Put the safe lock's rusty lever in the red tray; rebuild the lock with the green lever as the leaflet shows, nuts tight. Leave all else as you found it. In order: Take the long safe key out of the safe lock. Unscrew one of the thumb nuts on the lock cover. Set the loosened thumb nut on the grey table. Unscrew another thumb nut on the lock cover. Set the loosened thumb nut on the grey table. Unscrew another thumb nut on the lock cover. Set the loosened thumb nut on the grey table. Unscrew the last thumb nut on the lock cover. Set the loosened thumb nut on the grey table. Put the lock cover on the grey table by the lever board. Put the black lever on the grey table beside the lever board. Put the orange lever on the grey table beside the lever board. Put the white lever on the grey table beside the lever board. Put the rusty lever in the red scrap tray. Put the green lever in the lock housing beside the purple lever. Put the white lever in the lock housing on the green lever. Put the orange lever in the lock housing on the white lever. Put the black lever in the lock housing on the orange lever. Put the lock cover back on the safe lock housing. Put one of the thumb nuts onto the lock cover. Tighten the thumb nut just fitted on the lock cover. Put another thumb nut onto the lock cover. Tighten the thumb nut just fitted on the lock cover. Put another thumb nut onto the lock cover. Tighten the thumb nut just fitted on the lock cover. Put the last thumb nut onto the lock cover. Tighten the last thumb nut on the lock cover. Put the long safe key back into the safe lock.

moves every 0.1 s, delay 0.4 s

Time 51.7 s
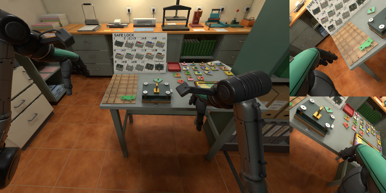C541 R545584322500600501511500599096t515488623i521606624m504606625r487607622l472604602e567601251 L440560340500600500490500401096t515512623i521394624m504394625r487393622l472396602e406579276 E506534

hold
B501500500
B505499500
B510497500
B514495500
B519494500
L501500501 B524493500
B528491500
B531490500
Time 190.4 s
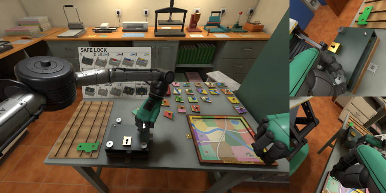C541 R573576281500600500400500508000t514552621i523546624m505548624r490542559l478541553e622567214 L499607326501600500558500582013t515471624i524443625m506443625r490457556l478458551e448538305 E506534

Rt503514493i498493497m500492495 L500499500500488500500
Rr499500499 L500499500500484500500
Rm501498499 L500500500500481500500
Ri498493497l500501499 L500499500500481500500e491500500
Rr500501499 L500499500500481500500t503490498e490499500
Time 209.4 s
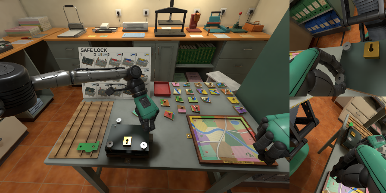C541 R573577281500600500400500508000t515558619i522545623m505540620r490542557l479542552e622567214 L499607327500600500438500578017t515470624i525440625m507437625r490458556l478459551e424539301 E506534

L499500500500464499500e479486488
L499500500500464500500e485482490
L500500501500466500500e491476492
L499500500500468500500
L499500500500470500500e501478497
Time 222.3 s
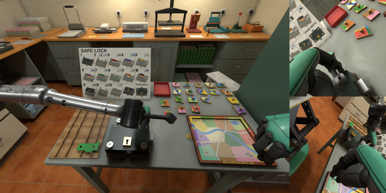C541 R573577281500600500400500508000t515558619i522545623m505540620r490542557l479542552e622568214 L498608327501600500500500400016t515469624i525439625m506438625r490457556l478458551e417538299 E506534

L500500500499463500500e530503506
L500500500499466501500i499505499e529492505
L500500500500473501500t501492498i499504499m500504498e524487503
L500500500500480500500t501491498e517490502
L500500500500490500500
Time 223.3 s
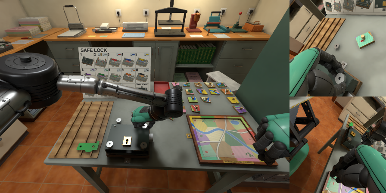C541 R573576281500600500400500508000t515558619i522545623m505540620r490542557l479542552e622567214 L499607326500600500586500450016t515470624i524439625m505439625r490457556l478458551e440536305 E506534

hold
hold
hold
hold
hold
hold
hold
hold
hold
hold
hold
hold
hold
hold
hold
hold
hold
Lt502492498m500504498
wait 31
Lt502493499i499503500m500503499
Lt501497500i499501500m500501500
Lt500501500i500500499m500499500
Li500499500
Lt500502500i500498500m500498500
Lt500502500i500497500m500498500
Lt500505500i500495500m500495500r500500501
Lt500506500i500492500m500492500r500503503l500501504
Lr500502506l500501503
Lr500501504l500502506
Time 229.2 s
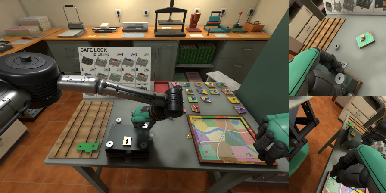C541 R573576281500600500400500508000t515558619i522545623m505540620r490542557l479542552e622567214 L499607326500600500586500449021t515472624i524436625m506436625r490457556l478458551e440536304 E506534

Li499499500r500500503
Lr500500502l501501504
Lt500501500i500499500m500499500r500500502
L500499500500506500500r500500502
L500500500500514500500t500501500i500499500r500500502l500500501
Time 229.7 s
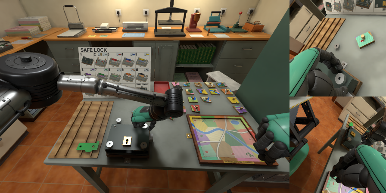C541 R573576281500600500400500508000t515558619i522545623m505540620r490542557l479542552e622567214 L499607326500600500586500449035t515478624i524428625m506428625r490460561l478460555e440536304 E506534

L500500500500529500500r500500502
L499500499500543500500r500500502e472483495
L499499500500551500500e463480492
L499499499500553499500e459483488
L500500499500553499500e457489486
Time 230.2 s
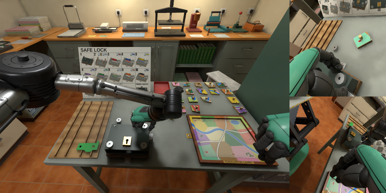C541 R573576281500600500400500508000t515558619i522545623m505540620r490542557l479542552e622567214 L499607326500600500578500437037t515479624i524427625m506427625r490460565l479461559e437534304 E506534

Re501499500 L500499500500553500500e456491483
L500501500500553500500e459494481
L500498500500553499500e465490480
L499500499500548499500e475489484
L499498501500541499500e489483490
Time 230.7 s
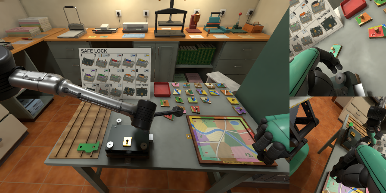C541 R573576281500600500400500508000t515558619i522545623m505540620r490542557l479542552e622567214 L499607326500600500497500400037t515479624i524427625m506427625r490460566l479461560e417527298 E506534

Re500500501 L500500501499537499500e504475496
L500499502499532499500e510477499
L500498503500526499500e502496500
L500498502500524499500e491520500
L500499500500524499500e487534500
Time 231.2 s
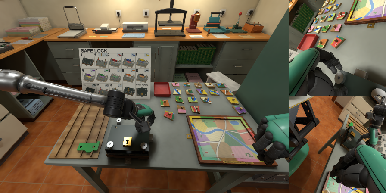C541 R573577281500600500400500508000t515558619i522545623m505540620r490542557l479542552e622567214 L499608327499600500422499437037t515479624i524427625m506427625r490460566l479461560e408519292 E506534

L499501499500529500500e489545501
L500500500500536500500e496549503
L499500501500543500500e509540508
L500500500500548499500e523526514
L501499500500552499500e534515518
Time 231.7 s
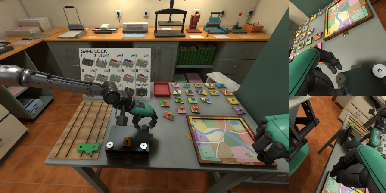C541 R573577281500600500400500508000t515558619i522545623m505540620r490542557l479542552e622567214 L499608327499600500402499481037t515479624i524427625m506427625r490460566l479461560e405529292 E506534

L501500500500553500500e543509519
L501500500501553501500e548505518
L501499500501554501500e549501515
L500500500501554501500e550497513
L500500501501553501500e548493509
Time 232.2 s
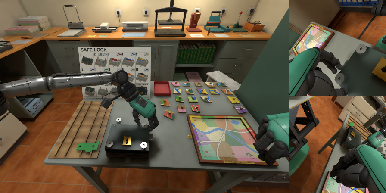C541 R573576280500600500400500508000t515558619i522545623m505540620r490542557l479542552e622567214 L499607327500600500420500560037t515479624i524427625m506427625r490460566l479461560e417541299 E506534

L500500502501553501500e544491505
L500500501501553502500e538492503
L499500501502550502500t500498500i500503500m500503500e529492501
L499499502502539502500t500496500i500502500m500502500r500500499
L499498502502525501500t500498500i500502500m500502500r499500500
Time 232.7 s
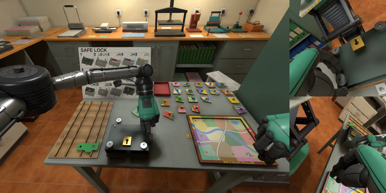C541 R573577281500600500400500508000t515558619i522545623m505540620r490542557l479542552e622567214 L499607326502600500504500600037t515479624i524427625m506427625r490460566l479461560e441541304 E506534

L499500501501512501500t500496500i500502500m500502500
Lt500501500i500501500m500501500
Lt500501500
Lt500497500i500503500m500503500r501500500
Li500505500m500505500
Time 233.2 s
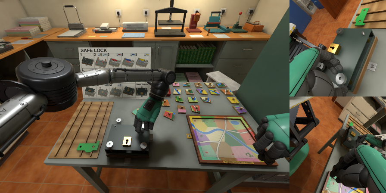C541 R573577281500600500400500508000t515558619i522545623m505540620r490542557l479542552e622567214 L499607326501600500566500575032t515476624i524429625m506429625r490460566l479461560e449538305 E506534

Lt500495500i500505500m500505500
Lt500496500i500505500m500505500
Lt500496500i500505500m500505500
Lt500501500i500505500m500505500
Lt500501500m500500499
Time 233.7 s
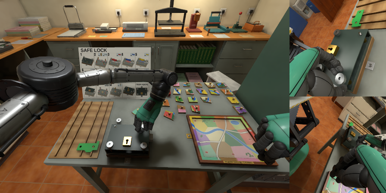C541 R573577281500600500400500508000t515558619i522545623m505540620r490542557l479542552e622567214 L499607326500600500567500574024t515473624i524434625m506434625r490460566l479461560e449538305 E506534

Lt500495499i500502499m500502499
Lt501489497i499503498m500504498r500500497l500500498
Lt501488497m500505498l501500497
Lt501492498i499503499r500500497
Lt500493498r500500497l501499497
L500499499500496500500
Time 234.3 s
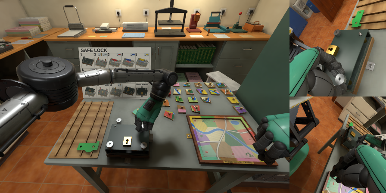C541 R573577281500600500400500508000t515558619i522545623m505540620r490542557l479542552e622567214 L499607326500600500567500574018t515471624i524439626m506437625r490460566l479461560e449538305 E506534

L501499499500489500500r500500497l500500498
L501499500500479500500r500500497l500500498
L501499500500471500500e488503500
L500499500500466500500e483502500
L500499499500464500500r499499498l500499498e478503499
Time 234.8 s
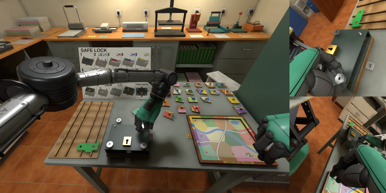C541 R573577281500600500400500508000t515558619i522545623m505540620r490542557l479542552e622567214 L499607326500600500564500577018t515470624i523439625m507437625r491460561l479460555e449539305 E506534

L500500499500464499500e474503498
L500500500500464499500e472502497
L500499500500464500500r500498499l500499499e470502496
L500499500500464500500e468501494
L500500500500464499500e467500493
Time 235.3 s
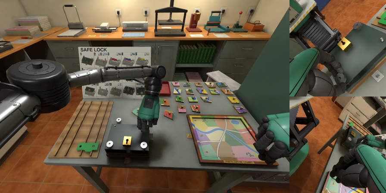C541 R573576281500600500400500508000t515558619i522545623m505540620r490542557l479542552e622567214 L499607326500600500513500599018t515470624i524438625m507437625r490459558l479460552e440540304 E506534

L500500499500464499500e466498491
L500500499500464500500t501491498i500504499e467498489
L500500500500464500500e468497488
L500500500500464499500t501490498e469495487
L500500500500464499500m499505498e471493487
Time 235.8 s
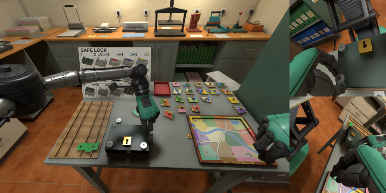C541 R573577281500600500400500508000t515558619i522545623m505540620r490542557l479542552e622567214 L499607327500600500449500586018t515470624i524439625m507437625r490457556l478458551e424541301 E506534

L500500500500464500500t502489497i499504499m499506498
L500500500500464500500
L500500500500464500500m500506498
L500500500500464500500e489478491
L500500500500465500500e495473494
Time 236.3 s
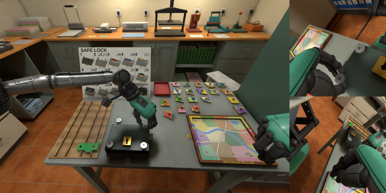C541 R573576281500600500400500508000t515558619i522545623m505540620r490542557l479542552e622567214 L499607327500600500407500537017t515470624i524439625m506437625r490457556l478458551e409537295 E506534

L500500500500466500500e497479496
L500501499500467500500e495499497
L500500500500466500500e493515497
L500500500500464500500
L500500500500463500500
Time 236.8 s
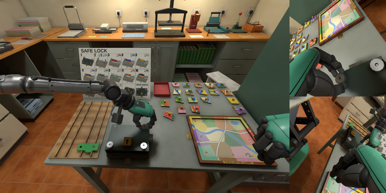C541 R573577281500600500400500508000t515558619i522545623m505540620r490542557l479542552e622567214 L499608327499600500404499473017t516470624i524439625m506437625r490457556l478458551e404528291 E506534

L500500500500463500500
L500500500500463500500
L499500500500463501500e522506514
L499500500500463501500e527504516
L500500500500463501500e530506516
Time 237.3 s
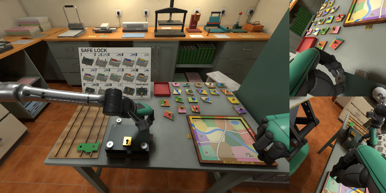C541 R573577281500600500400500508000t515558619i522545623m505540620r490542557l479542552e622567214 L499607327500600499438500422016t515469624i524439625m506437625r490457556l478458551e404534292 E506534

L500500500500463501500e532508515
L500500500499463501500e534505513
L500501500499463501500e534504512
L499500500500463501500e533506510
L499500500500464501500e530511508
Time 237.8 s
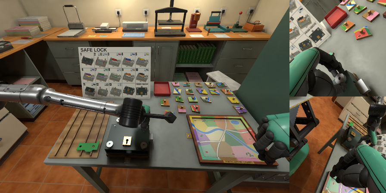C541 R573576281500600500400500508000t515558619i522545623m505540620r490542557l479542552e622567214 L498607326501600500499500400016t515469624i524439625m506437625r490457556l478458551e416537299 E506534

L499501500499464501500e530503506
L499501500499464501500e531491505
L499500500499466501500e529484504
L499499499499472500500e522486502
L499498499500480500500e514490501
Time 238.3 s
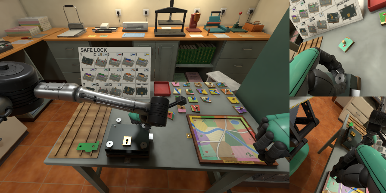C541 R573576281500600500400500508000t515558619i522545623m505540620r490542557l479542552e622567214 L498607326501600501556500417017t516470624i524439625m506437625r490457556l478458551e429540303 E506534

L499498500500490500500t500489497i498505498e508494500
hold
hold
hold
hold
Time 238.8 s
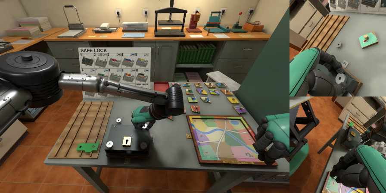C541 R573577281500600500400500508000t515558619i522545623m505540620r490542557l479542552e622567214 L498607326500600500591500460017t516470624i524439625m506438625r490457556l478458551e442534304 E506534

hold
hold
hold
hold
hold
hold
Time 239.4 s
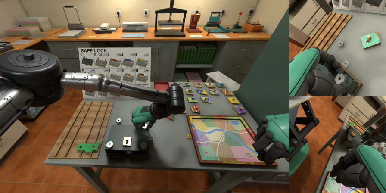C541 R573577281500600500400500508000t515558619i522545623m505540620r490542557l479542552e622567214 L499607326501600500592499460017t516470624i523439625m506438625r490457556l478458551e442535305 E506534

Lt499489497
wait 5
L500497499
L500494499e501492500
L500493499e501491500
L500494499
L500494500500501500500
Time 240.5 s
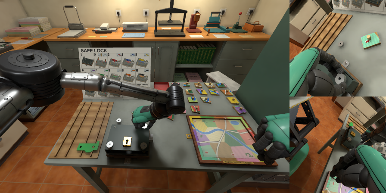C541 R573577281500600500400500508000t515558619i522545623m505540620r490542557l479542552e622567214 L499607326501600500592499460017t516470624i523439625m506438625r490457556l478458551e442534305 E506534

L500494501500504500500
L500494500500506500500
L500494500500508500500
L501495501500509500500
L501496502500510500500
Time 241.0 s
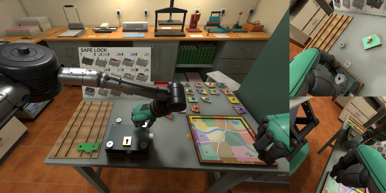C541 R573577281500600500400500508000t515558619i522545623m505540620r490542557l479542552e622567214 L499603326501600500591500459017t515470624i523439625m506437625r490457556l478458551e442531304 E506534

L502498504500512500500
L502499506500514500500
L503500506500517500500
L503500507500518500500e493492498
L503500508500518500500
